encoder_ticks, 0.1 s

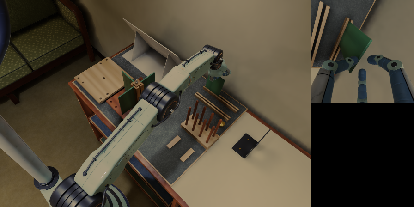R joints -7 65 36 -7 43 11, 828 86 1000, 53 -1 -85, 85 0 53, 25, tips 0 -19 147, 18 11 146, -19 11 147. Torso joints 322. Base. Camera 62 -248 1876, 38 40 -83, 73 -69 0
1966,2789,2463,1972,2539,2169,25,0,-19,147,18,11,146,-19,11,147,322,0,0,2048

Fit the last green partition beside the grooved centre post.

1966,2801,2457,1970,2532,2170,16,0,-13,147,14,9,146,-15,8,147,322,0,0,2048
